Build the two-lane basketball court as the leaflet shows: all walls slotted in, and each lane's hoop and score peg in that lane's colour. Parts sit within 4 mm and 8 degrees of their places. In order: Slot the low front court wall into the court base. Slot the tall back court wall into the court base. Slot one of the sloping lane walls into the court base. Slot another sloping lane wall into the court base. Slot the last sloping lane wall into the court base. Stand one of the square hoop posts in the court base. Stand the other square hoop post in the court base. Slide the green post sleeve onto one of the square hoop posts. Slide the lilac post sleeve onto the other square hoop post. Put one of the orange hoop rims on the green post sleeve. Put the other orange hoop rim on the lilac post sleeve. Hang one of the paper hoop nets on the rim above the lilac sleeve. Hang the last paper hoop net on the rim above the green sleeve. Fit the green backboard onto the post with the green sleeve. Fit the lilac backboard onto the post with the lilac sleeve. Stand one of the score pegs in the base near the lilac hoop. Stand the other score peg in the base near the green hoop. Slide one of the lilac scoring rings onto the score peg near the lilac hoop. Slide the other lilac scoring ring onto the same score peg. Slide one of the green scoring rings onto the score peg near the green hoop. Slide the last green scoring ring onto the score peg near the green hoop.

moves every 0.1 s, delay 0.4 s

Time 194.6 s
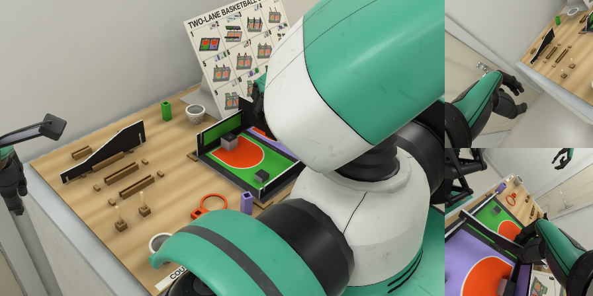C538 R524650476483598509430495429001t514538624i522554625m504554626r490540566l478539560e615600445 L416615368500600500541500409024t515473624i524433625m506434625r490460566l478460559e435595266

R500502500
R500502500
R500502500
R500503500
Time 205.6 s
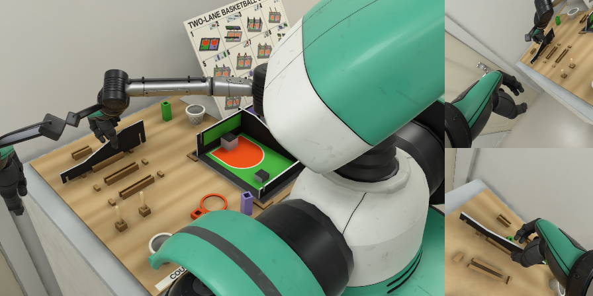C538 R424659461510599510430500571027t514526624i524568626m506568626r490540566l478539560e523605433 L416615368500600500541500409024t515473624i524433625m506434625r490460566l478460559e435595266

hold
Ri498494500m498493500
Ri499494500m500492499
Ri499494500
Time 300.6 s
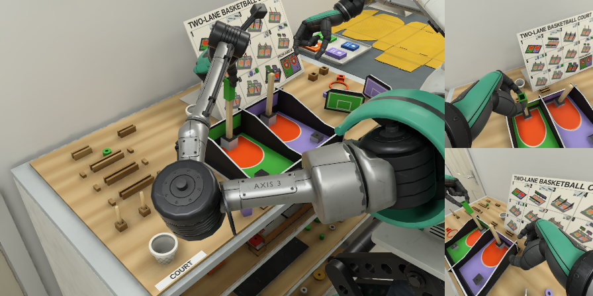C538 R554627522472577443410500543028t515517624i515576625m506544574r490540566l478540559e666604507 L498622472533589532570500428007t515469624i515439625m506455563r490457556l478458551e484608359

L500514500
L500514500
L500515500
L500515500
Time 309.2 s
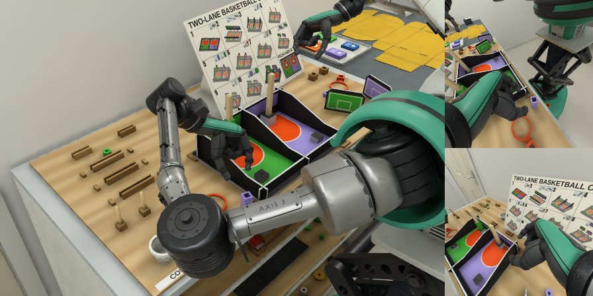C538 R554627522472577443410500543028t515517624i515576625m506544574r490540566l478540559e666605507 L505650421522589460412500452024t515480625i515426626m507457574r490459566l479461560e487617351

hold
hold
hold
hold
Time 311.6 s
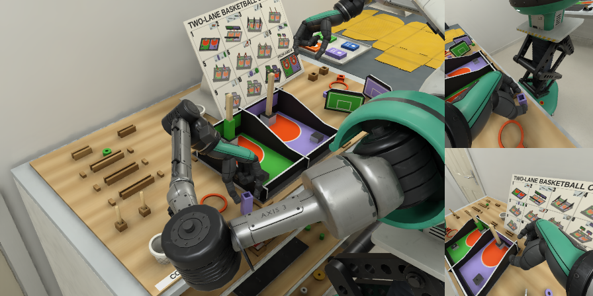C538 R554627522472577443410500543028t515517624i515576625m506544574r490540566l478540559e666605507 L509660416518589459408501461014t515474625i515432626m507457574r490459566l479461560e489619348

Lt500497500
Lt500495498i500505498l500500499
Lt501490497i501509497m500500497r500500497l500500498
Ll501500497
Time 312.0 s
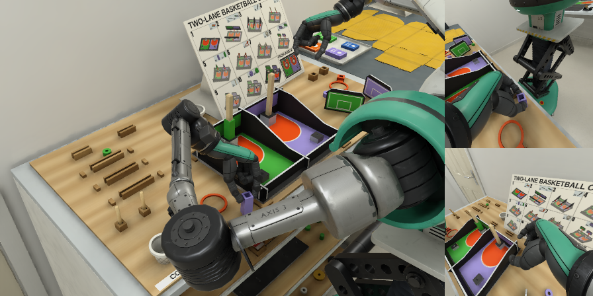C538 R554627522472577443410500543028t515517624i515576625m506544574r490540566l478540559e666605507 L509660416518589459408501461008t515470625i516437626m507457574r490459566l479461560e489619348

Lt501489497i502509497m500500497r500500497
Lm500500497r500500497l501499497
L500499500m500500497
L500496500m500500497r500500497l500500498
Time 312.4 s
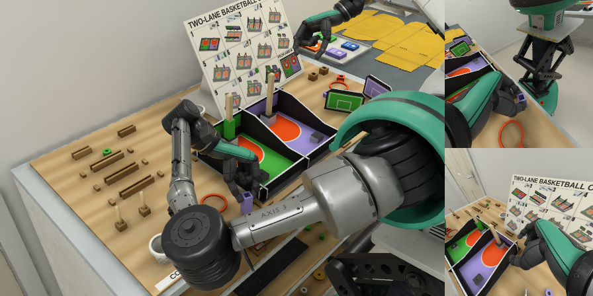C538 R554627522472577443410500543028t515517624i515576625m506544574r490540566l478540559e666605507 L509660416518589459408501461006t515469625i515439626m507457572r490459564l479461558e489619348

L500491500i501510497m500500497r500500497l500500498
L500486500
L500480504500499500500m500500497r500499497l500499498
L500474510500498500500e496492508
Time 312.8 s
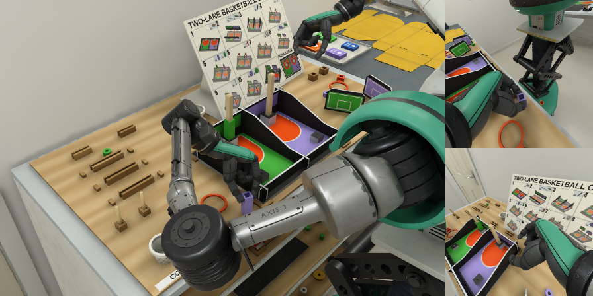C538 R554627522472577443410500543028t515517624i515576625m506544574r490540566l478540559e666605507 L509660416518589459408501461006t515469624i516438626m507456568r490460561l479460555e489619348

L501470515500497500500
L500468519500496500500m500499498r500499499l500499499
L500468522500495500500
L501468523500495500500
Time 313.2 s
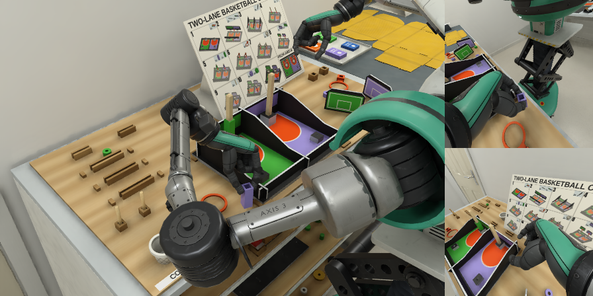C538 R554627522472577443410500543028t515517624i515576625m506544574r490540566l478540559e666605507 L509650419519589459409501459006t515469624i516439626m507456565r490459557l479460552e488617349

L502470524500495500500r499499499l500499499
L504473527500495500500
L505476530500495500500
L507480532500495500500
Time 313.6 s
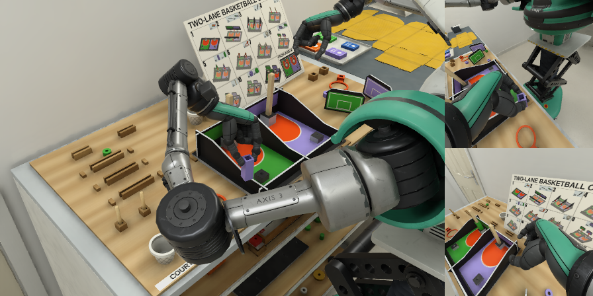C538 R554627522472577443410500543028t515517624i515576625m506544574r490540566l478540559e666605507 L509636428522589461412501453006t515469624i516439626m507455563r490458557l478459551e486615358

L509484533500495500500
L510487534500495500500e502492529
L510489535500496500500e504491529
L511490535501496500500
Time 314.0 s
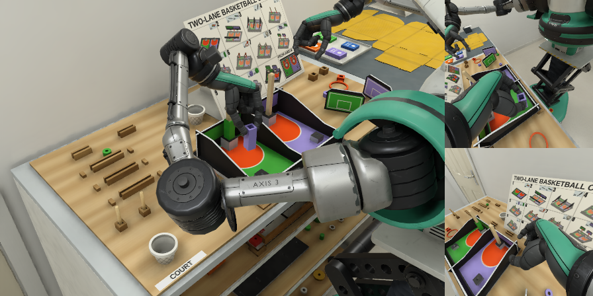C538 R554627522472577443410500543028t515517624i515576625m506544574r490540566l478540559e666605507 L511627440524589462415501447006t515469624i516439626m507455563r490457556l478458551e485612370

L511490536501495500500
L511491536501495500500
L511490536501495500500
L511490536500495501500
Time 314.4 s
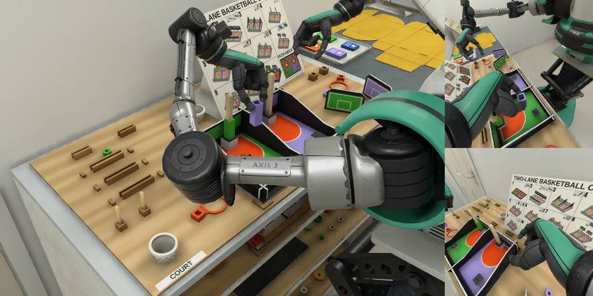C538 R554627522472577443410500543028t515517624i515576625m506544574r490540566l478540559e666604507 L515622455527589463419501442006t515469624i516439626m507455563r490457556l478458551e487609383

L511490536500495501500
L511490536501495500500
L510491535501496500500
L509493533501496500500
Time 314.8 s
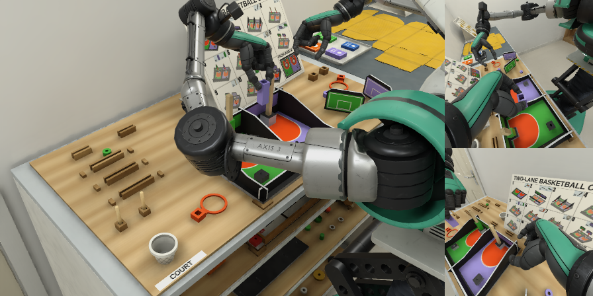C538 R554627522472577443410500543028t515517624i515576625m506544574r490540566l478540559e666605507 L520617473530589465424500435006t515469624i516439626m507455563r490457556l478458551e491605397

L508496529501497500500
L505500524
L503502519500499501500
L502503516
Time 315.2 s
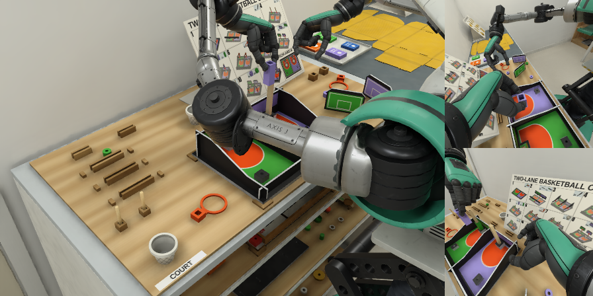C538 R554627522472577443410500543028t515517624i515576625m506544574r490540566l478540559e666605507 L525614488532589467428501431006t515469624i516439626m507455563r490457556l478458551e499600409

L502503514
L502504513
L502503511501500500500
L502502508
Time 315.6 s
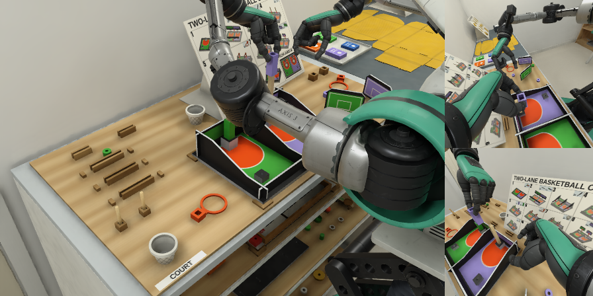C538 R554627522472577443410500543028t515517624i515576625m506544574r490540566l478540559e666605507 L526615495532589467428500430006t515469624i516439626m507455563r490457556l478458551e506596417

L501501504t502490498
hold
hold
L500499500
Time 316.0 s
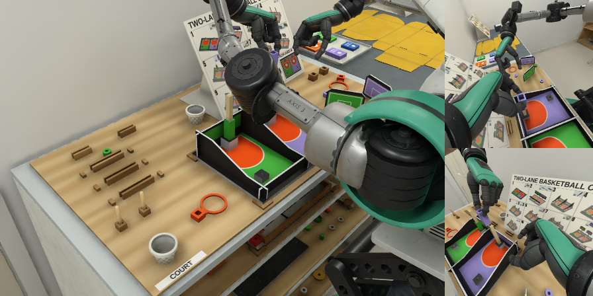C538 R554627522472577443410500543028t515517624i515576625m506544574r490540566l478540559e666605507 L527616500532589468429501430006t515469624i516439626m507455563r490457556l478458551e512593422

hold
hold
hold
hold
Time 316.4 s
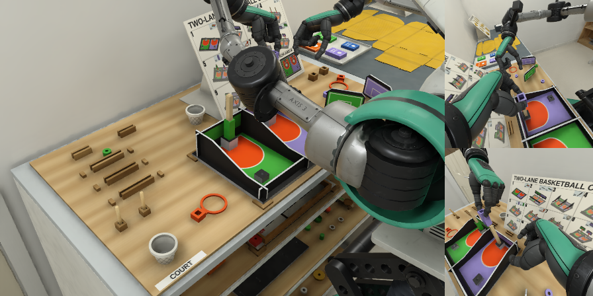C538 R554627522472577443410500543028t515517624i515576625m506544574r490540566l478540559e666605507 L527616500532589468429501430006t516469625i516439626m507455563r490457556l478458551e512593422

L500501500
L500501501e501495501
L501502502500501500500e503493502
L500501502
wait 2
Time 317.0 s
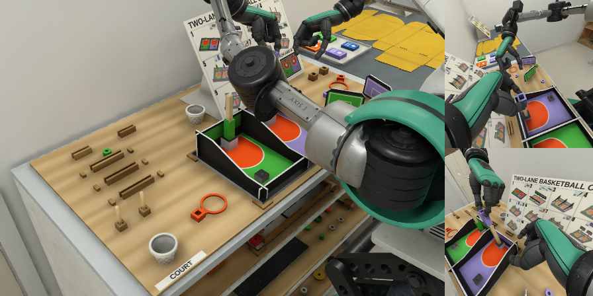C538 R554627522472577443410500543028t515517624i515576625m506544574r490540566l478540559e666604507 L527617501532589468428501430006t516469625i516439626m507455563r490457556l478458551e512593423

hold
hold
hold
hold
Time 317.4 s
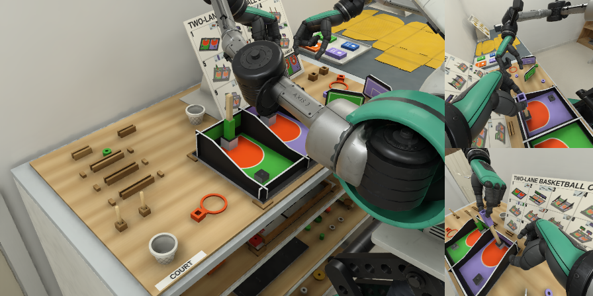C538 R554627522472577443410500543028t515517624i515576625m506544574r490540566l478540559e666605507 L527617501532589468428501431006t516469625i516439626m507455563r490457556l478458551e514591423

hold
L500500500
L500501500
L501502500
L501503499e497498498
L500503499e497497497
L499502500501500500500e498498499
L499503500e499500499
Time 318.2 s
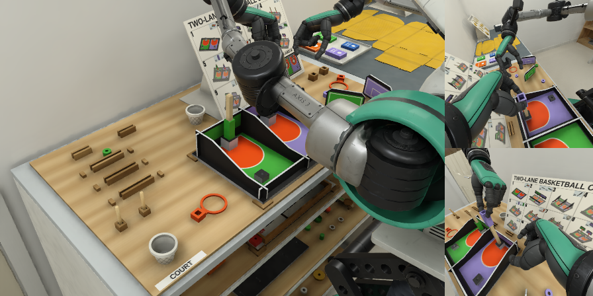C538 R554627522472577443410500543028t515517624i515576625m506544574r490540566l478540559e666605507 L527618501532589468428501431006t516469625i516439626m507455563r490457556l478458551e514592423

L499502500t500490497e499499499
L500502500e499498499
Le499499500
hold
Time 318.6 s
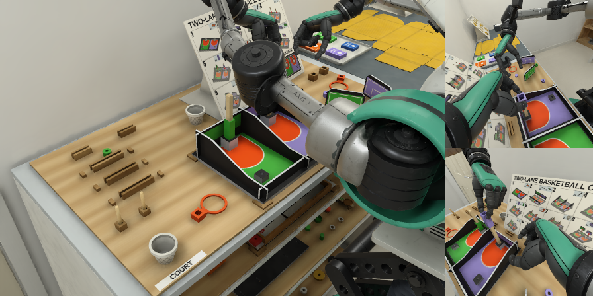C538 R554627522472577443410500543028t515517624i515576625m506544574r490540566l478540559e666604507 L527619501532589468428501431006t516469625i516439626m507455563r490457556l478458551e513591423

hold
hold
hold
hold
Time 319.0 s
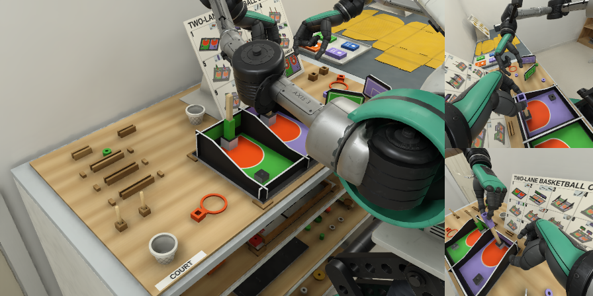C538 R554627522472577443410500543028t515517624i515576625m506544574r490540566l478540559e666604507 L527620501532589468428501431006t516469625i516439626m507455563r490457556l478458551e513590422

L500502500
L500504500
L500505499
L500506499
L501508499
L501509500
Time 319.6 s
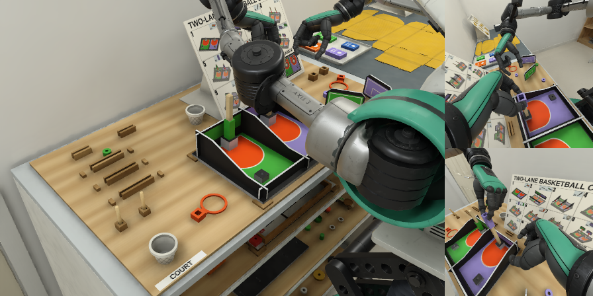C538 R554627522472577443410500543028t515517624i515576625m506544574r490540566l478540559e666604507 L527621501532589468428501431006t516469625i516439626m507455563r490457556l478458551e512591422

L500510500
L500512499
L500514499
L500515500
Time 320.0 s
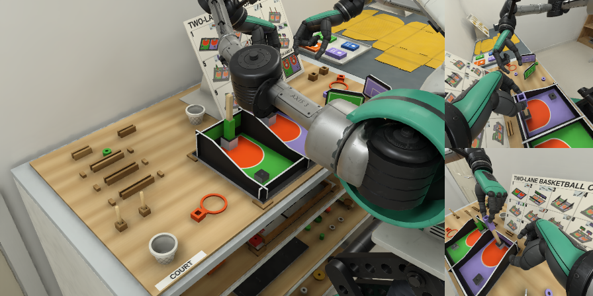C538 R554627522472577443410500543028t515517624i515576625m506544574r490540566l478540559e666604507 L527624501532589468428501431006t516469625i516439626m507455563r490457556l478458551e511593422

L500515501
L501515500
L501514500
L500514500
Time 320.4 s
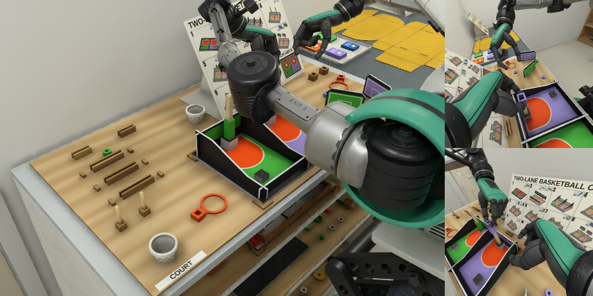C538 R554627522472577443410500543028t515517624i515576625m506544574r490540566l478540559e666604507 L527630501532589468428501431006t516469625i516439626m507455563r490457556l478458551e511596421

L500515500
L500515500
L500515500
L500514499
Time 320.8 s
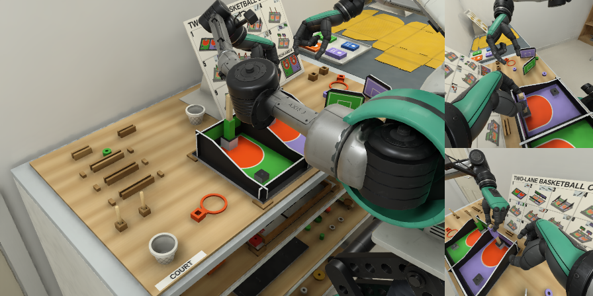C538 R554627522472577443410500543028t515517624i515576625m506544574r490540566l478540559e666604507 L527637501532589468428501431006t516469625i516439626m507455563r490457556l478458551e511599421

L500514499e499503500
L500514500e500503500
L500511500
L500509500
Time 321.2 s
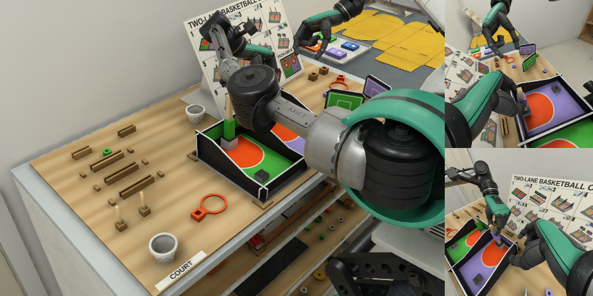C538 R554627522472577443410500543028t515517624i515576625m506544574r490540566l478540559e666604507 L527643501532589468428501431006t516469625i516439626m507455563r490457556l478458551e511602421

L500507500
L500506500
L500504500
L500502500
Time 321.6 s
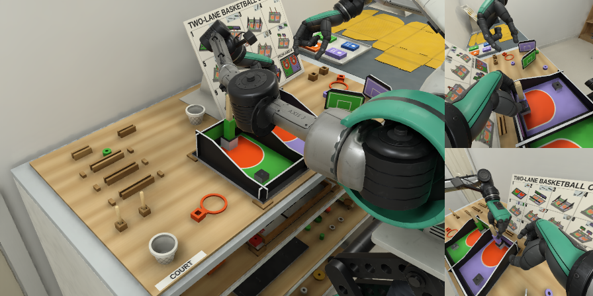C538 R554627522472577443410500543028t515517624i515576625m506544574r490540566l478540559e666604507 L527648501532589468428501431006t516469625i516439626m507455563r490457556l478458551e511604421

L500501500
hold
hold
hold
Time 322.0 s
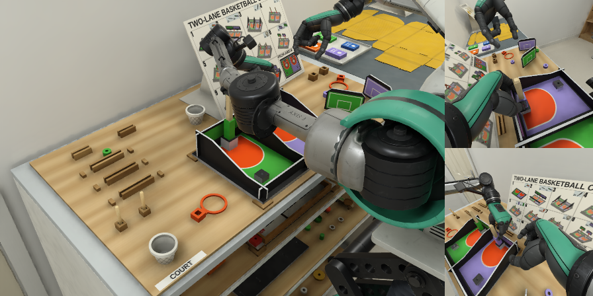C538 R554627522472577443410500543028t515517624i515576625m506544574r490540566l478540559e666604507 L527650501532589468428501431006t516469625i516439626m507455563r490457556l478458551e512605421

hold
Lt500495499i500505499
Lt500499500i500501500
Lt500501500i500499500
Lt500502500i500499500
Lt500502500i500498500
Lt500503500i500497500
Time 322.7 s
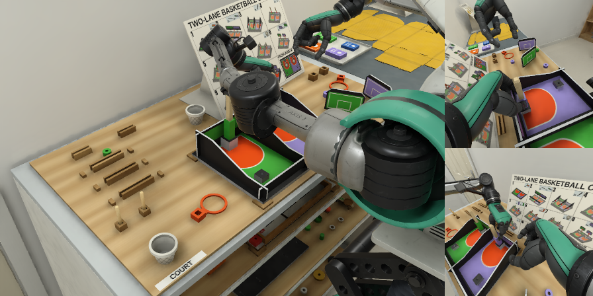C538 R554627522472577443410500543028t515517624i515576625m506544574r490540566l478540559e666604507 L527650501532589468428501431008t516469625i515437626m507455563r490457556l478458551e512605421

Lt500507500i500492500m500500502r500500503l500502503
Lt500511499i500488499m500501507r500501504l500501503
Lm500502508r500502507l501502506
Lm499501507l501501504
Lm499500504r500499503l500500503
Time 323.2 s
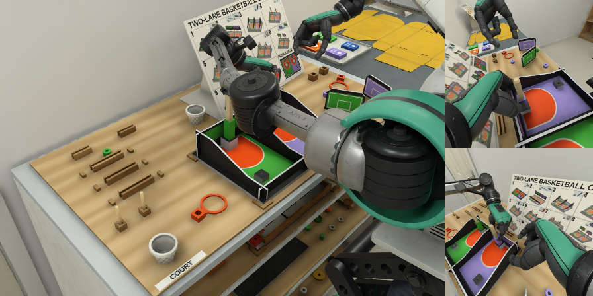C538 R554627522472577443410500543028t515517624i515576625m506544574r490540566l478540559e666604507 L527650501532589468428501431012t515472625i515435626m507455563r490457556l478458551e512605421

Lm500499503r500500502l500500502
Lr500500502
L500499499
Ll500500501
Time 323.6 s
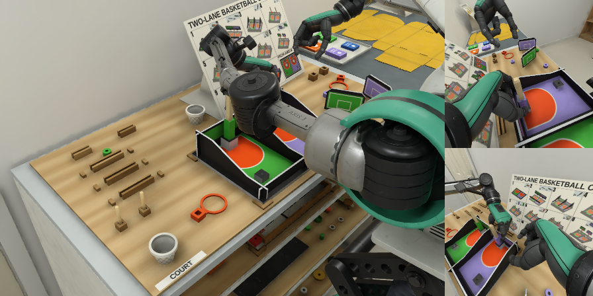C538 R554627522472577443410500543028t515517624i515576625m506544574r490540566l478540559e666604507 L527650501532589468428501431027t515482624i515424625m506457572r490459563l478460557e512605421

Lr500501501
hold
Ll501501501
hold
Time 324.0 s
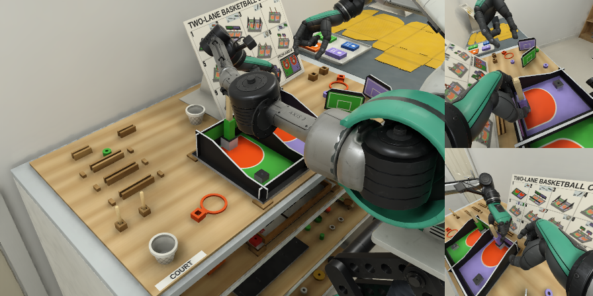C538 R554627522472577443410500543028t515517624i515576625m506544574r490540566l478540559e666604507 L527650501532589468428501431028t515483624i515423625m507456574r490460566l478460559e511605421

L500496500
L500490500500500501500
L500482500
L500476499501499501500
L500472499501499501500
L500471499501499502500
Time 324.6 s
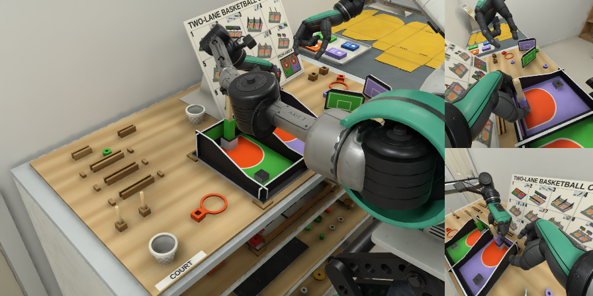C538 R554627522472577443410500543028t515517624i515576625m506544574r490540566l478540559e666604507 L527648501532589468428501431028t515483624i515423625m507456574r490460566l479461560e511604421

L500471499501499502500
L500471500502500501500
L499472497501498501500e492485493
L497474491501496501500
